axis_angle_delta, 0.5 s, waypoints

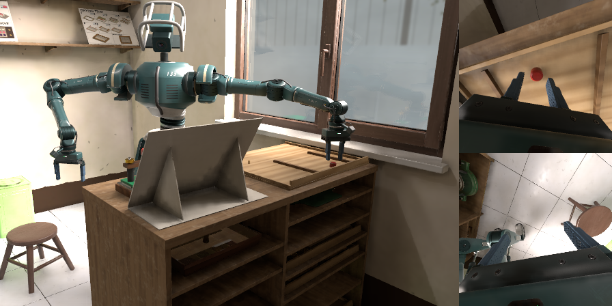R 281 -380 683, 0 0 -100, 0 -100 0, 110. L 233 794 831, 0 0 -100, 34 -94 0, 45. Base. Camera 1866 557 1244, -96 -12 -25, -13 99 2

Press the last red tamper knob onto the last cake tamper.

right position: 0.1 0.0 0.1
left position: 0.2 -0.2 -2.6; gripper: 3.9
base: 0.0 0.0 0.0
